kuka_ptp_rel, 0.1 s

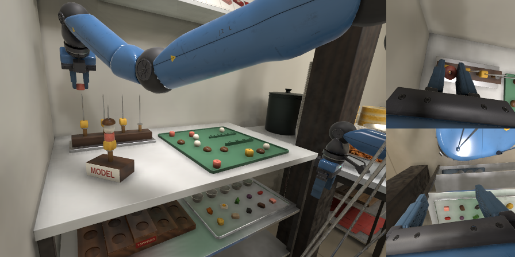R joints 5 -44 141 0 -93 -5, 192 -224 756, 7 0 -100, 0 100 0, 94. L joints 22 64 56 16 -89 155, 796 434 1078, 57 -8 -82, -13 -99 0, 25. Torso joints 599. Camera -2 560 1129, 75 -61 -26, -62 -78 6

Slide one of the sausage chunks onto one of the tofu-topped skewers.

R: PTP_REL {A1 -0.18, A2 -0.01, A3 0.02, A4 -0.03, A5 -0.01, A6 0.18}
L: PTP_REL {A1 -0.06, A2 0.35, A3 -1.31, A4 0.01, A5 0.93, A6 -0.21}
L: GRIP(20.1)
